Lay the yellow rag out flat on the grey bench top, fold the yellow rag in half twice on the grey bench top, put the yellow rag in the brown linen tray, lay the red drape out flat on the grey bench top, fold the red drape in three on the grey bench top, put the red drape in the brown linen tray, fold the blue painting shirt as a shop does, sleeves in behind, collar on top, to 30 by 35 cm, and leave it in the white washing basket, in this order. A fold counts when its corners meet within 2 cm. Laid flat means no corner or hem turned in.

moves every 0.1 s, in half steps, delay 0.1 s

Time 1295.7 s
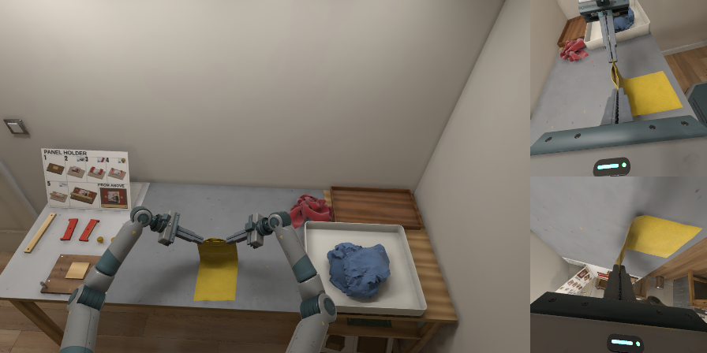C544 R466797457424564514496517402003e551785375 L439797456577564508496517402003e346789384

R500520443538500500500 L499518442537500498500
R501522439537500501500 L500518441535500497500
R500522441535500500500 L499520442535500497500
R500524443535498500500 L500524443535502497500
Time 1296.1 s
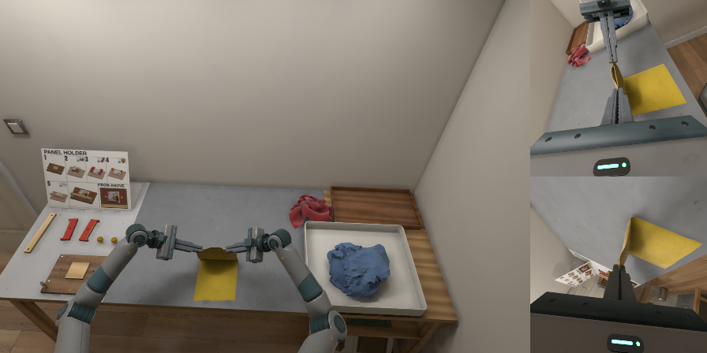C544 R466801448425560528496538407003e559795364 L438800447577560521497537407003e337798375

R497526446534498498500 L500528443534502498500
R499530448534498498500 L497532443534500498500
R500534446533500500500 L496534445533500500500
R500538446530500500500 L497536446531500499500
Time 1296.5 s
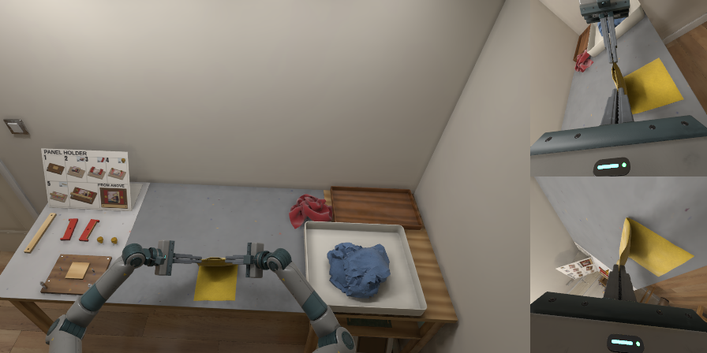C544 R465805441425555537497553415003e564801357 L438805440578555531497552415003e332804367

R500540446527500500500 L499538448528502499500
R500540449525500499500 L502542448525500499500
R499540450523500499500 L503544449523500499500
R495540452520500499500 L505546450520500499500
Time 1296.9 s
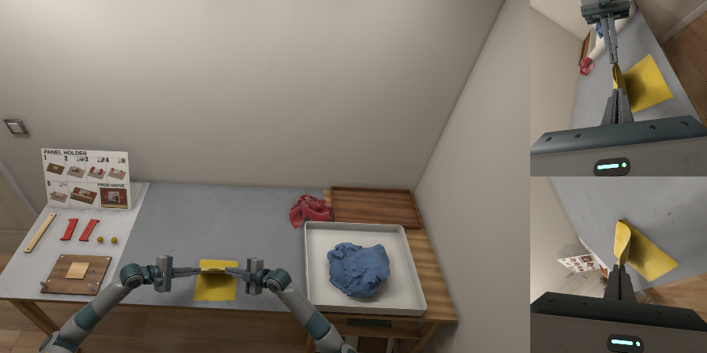C544 R465812432425549545497565424003e569809345 L438811432578549539497565424003e327812356

R495542452518500501500 L503546452517500499500
R496542453517498499500 L501544452517500499500
R498536460 L498536460
R499526469508500500500 L497526470508500500500
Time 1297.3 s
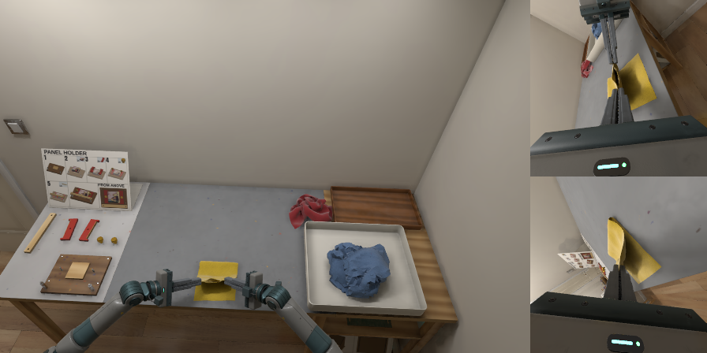C544 R465819424425544550497573432003e571816332 L438820423578544544497573432003e324819343

R499516483 L498516485
L500508492
hold
R500498497
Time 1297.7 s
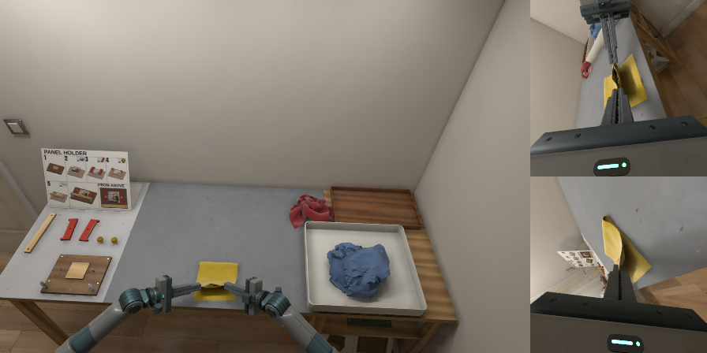C544 R465822422426543551497574433003e572817330 L438822421578543545497574433003e323820340

hold
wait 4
R500502494 L498500496
R501506490 L498502493
R501512484503500500500 L498508487503502500500
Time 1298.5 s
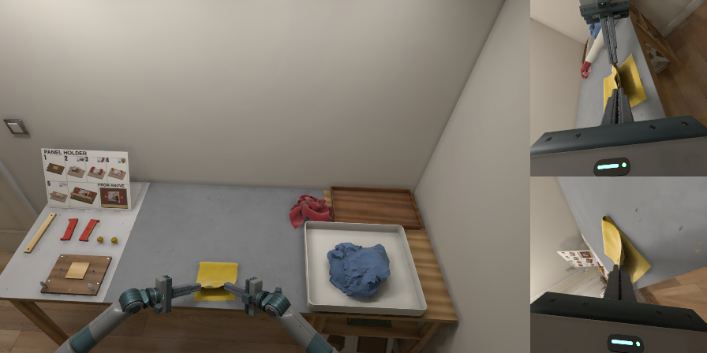C544 R465822422426543551497574433003e572818329 L438822421578543545497574433003e323821340

R501514482 L499512483506502500500
R502516480506498500500 L498516479
R502518480506498500500 L499516477506500500500
R503520479506500500500 L499516477506500500500
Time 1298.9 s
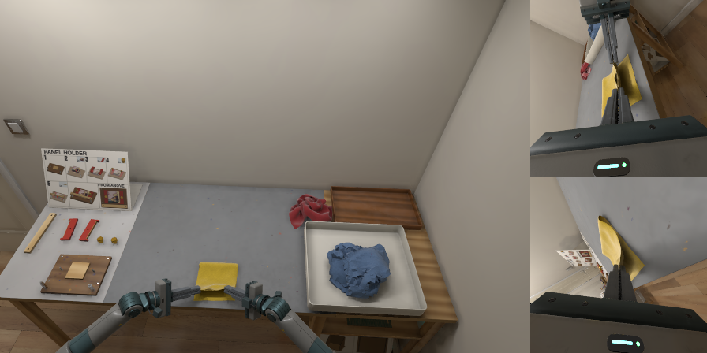C544 R465825419425542552498576435003e573819326 L438825418579542545497576435003e322822336

R502520477506500500500 L499516477506500500500
R502518477506500500500 L499518477506500500500
R502518477506500500500 L500516479506500500500
R499514480 L499514483
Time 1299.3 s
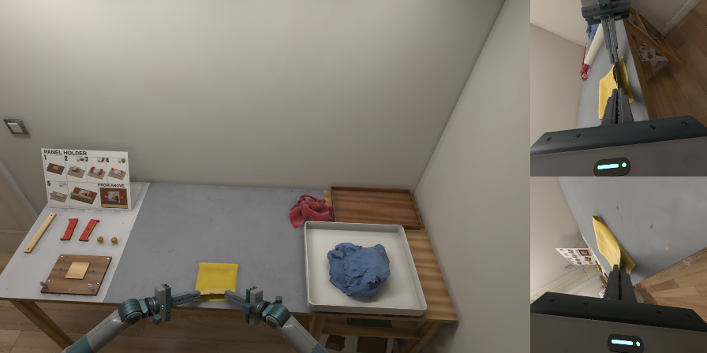C544 R465828416425540553498578437003e573820321 L438828415579540546497578437003e321823332

R499510486 L498510487
L498506493503500500500
hold
R500500497 L500500497
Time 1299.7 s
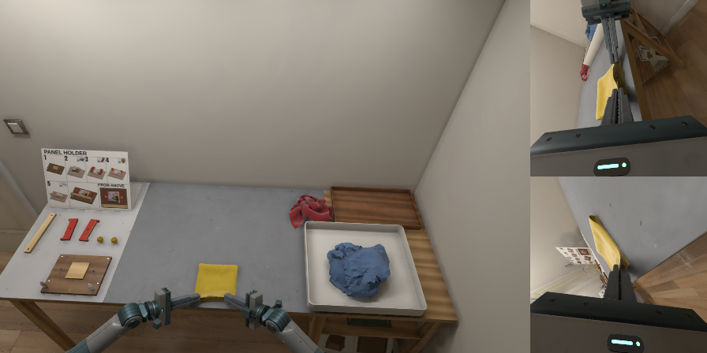C544 R465830414425540553497578438003e573821319 L438829414579540547497579438003e321824330

hold
hold
hold
R500500497500500500517 L499498499500500500517
R500498497 L499496499
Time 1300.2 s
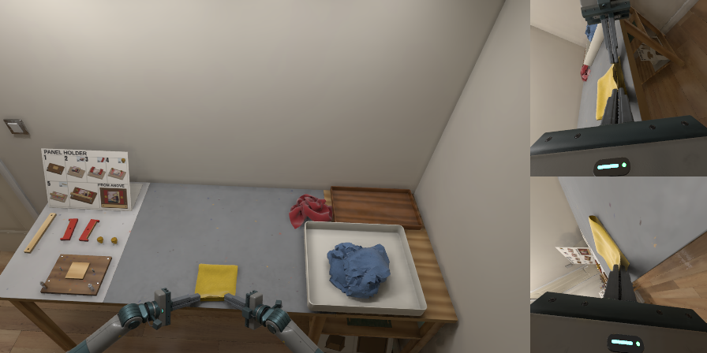C544 R465829414425540553497578438005e573821319 L438828414579539547498579439018e321824330

L499504499
R500504497499500499500 L499502501
R500502500 L500498503
R500498500500500497500 L500496506
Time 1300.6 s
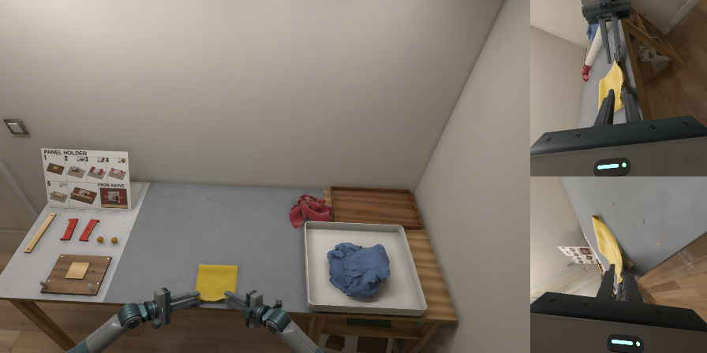C544 R465828414425539554497579439018e573821319 L438828414579539547498579439019e321824330

R500496503 L500492506
R499494501 L500492506
R499492501 L500492503
hold
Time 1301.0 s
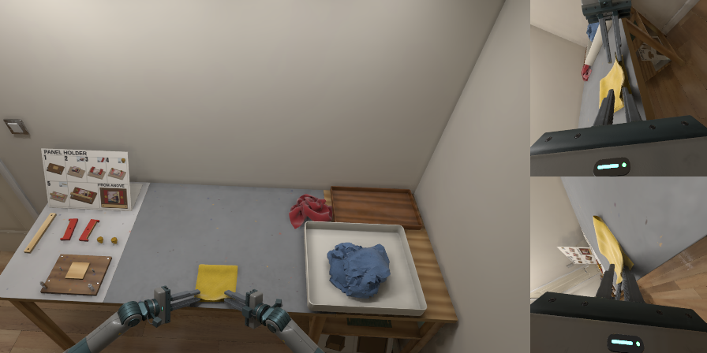C544 R465828415426539554497579439020e573821320 L438827415579539547497579438020e321823331

hold
hold
hold
R504498493 L495498493
R509498487 L488498486
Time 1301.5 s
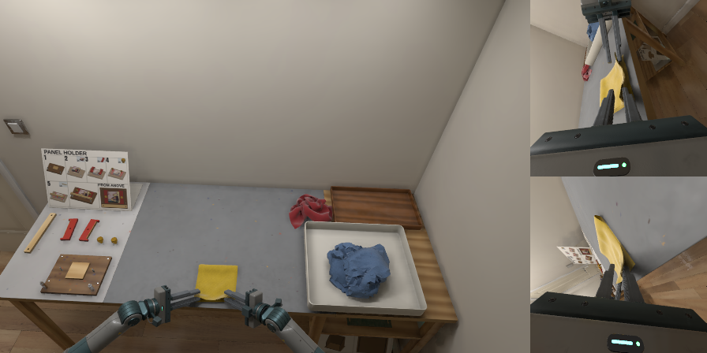C544 R465827415426540554498579439020e573821320 L438827415579539547497579438020e321823331

R517496478 L479496476501498501500
R524494471 L473494467
R529490465 L470492465
R531486463 L467488468
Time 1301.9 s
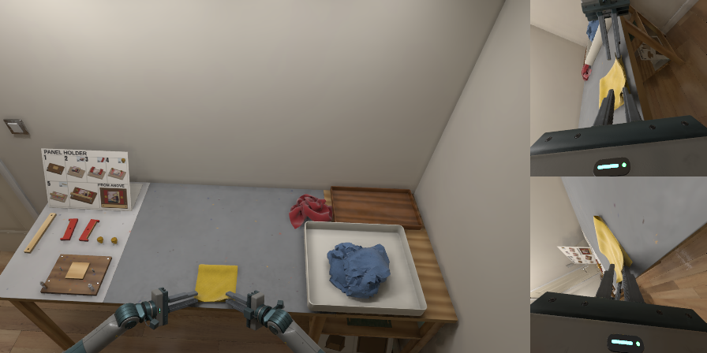C544 R468827411426540554498579439020e577819316 L434827411578540548497579439020e317822327

R531478466 L469482472
R530472470 L472474477
R523474478 L478474483
R516478485 L485478489
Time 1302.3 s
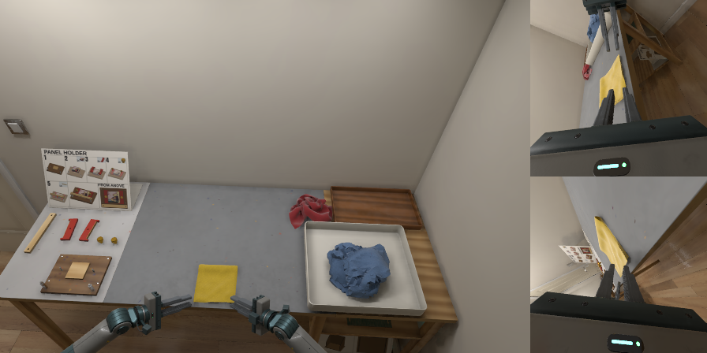C544 R473824406426540554498579439020e583814311 L429824407578540548497579439020e312818324

L493486493
hold
hold
hold
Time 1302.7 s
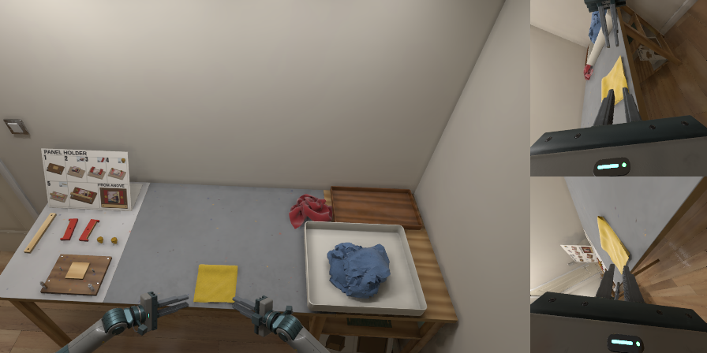C544 R474822405426540554498579439020e584813311 L428822406578540548497579439020e311817324

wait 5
R500498494500502500534 L500496500500502506540
R498498490503502500500 L503494503499504513540
R496498486504502498500 L507490507497506524540
R495498482504504498500 L512486511497508533518
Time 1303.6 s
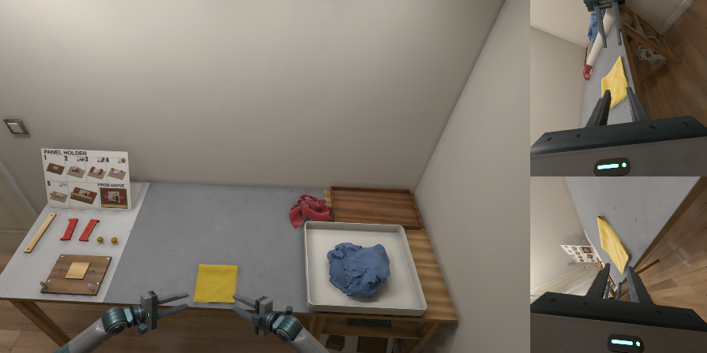C544 R474822404426539555497579439054e584814310 L428821407577543547493579439060e311816328

R493498480504504498500 L513486512498512538500
R493498480507504498500 L513486515498514541500
R493500480507504498500 L515488513498516541500
R493502480507504498500 L516490515498516541500
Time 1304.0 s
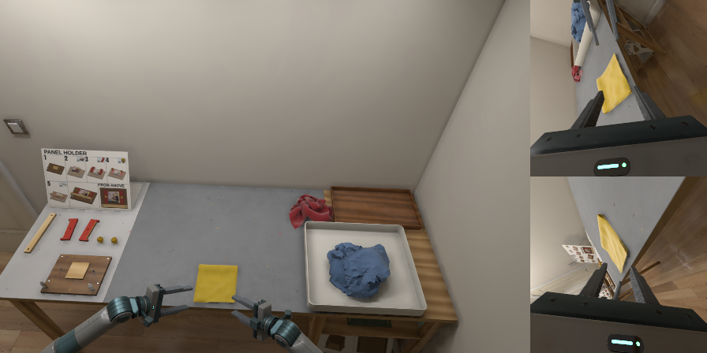C544 R473822402427539557497581441054e582816307 L430820409571557542476575439070e315813340

R495502479506504497500 L518492513498518541500
R495502479506504497500 L518492513496520540500
R493502480506504497500 L519492515496520540500
R492502482507504498500 L521492516498522538500
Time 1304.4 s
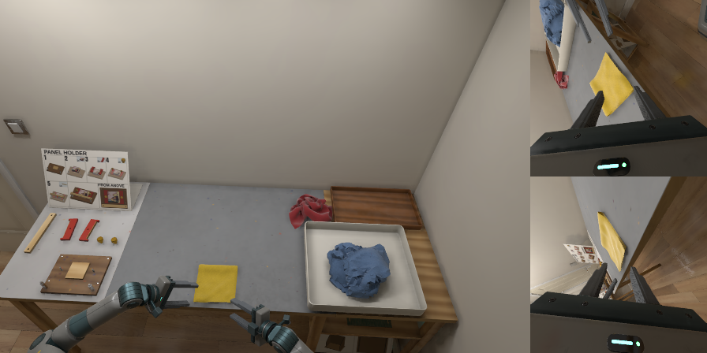C544 R472822398430538560497583444054e580820302 L433818412558574534452565442070e325805361

R492500482508504497500 L523492516498524538500
R494500483508504497500 L524496519499526537500
R492502485508504497500 L522496517497526536500
R492502488508504497500 L522498517499526534500
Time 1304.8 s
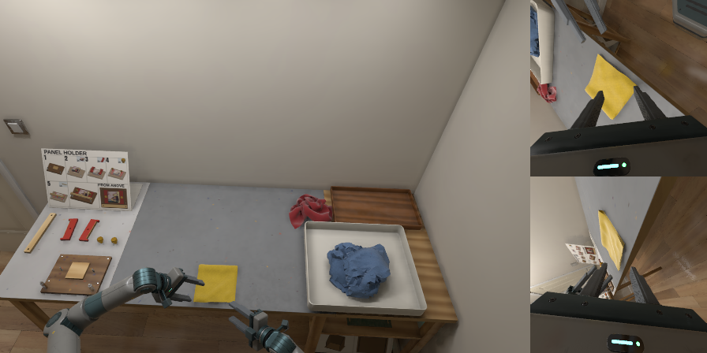C544 R471823396431536563497585447054e578822299 L437818414547584527434554448070e333799372

R492502488508504497500 L522500517497528533500
R494502489508504497500 L523502516496530531500
R495500490508504497500 L525504514496532531500
R495502490508504497500e473526473 L526504513496532531500
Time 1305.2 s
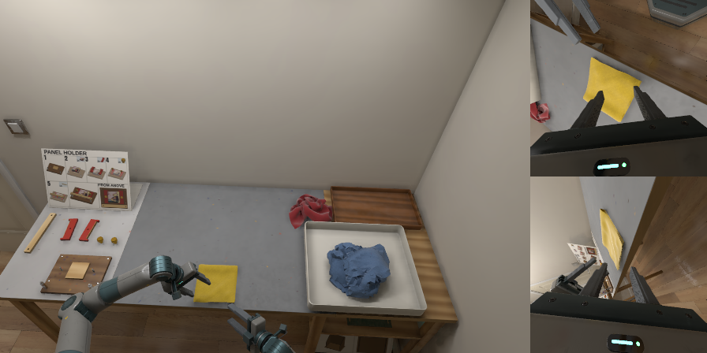C544 R470823394433535566497587451054e575826296 L441818417534592519418539459070e344791382

R497502492508506497500 L528504514496532529500e567450548
R495506490507506498500e461534462 L526504516494532527500e563438547
R494506492508506497500e459532462 L526506516494532527500
R494506492508504497500e457532461 L526508516493534526500e564436539
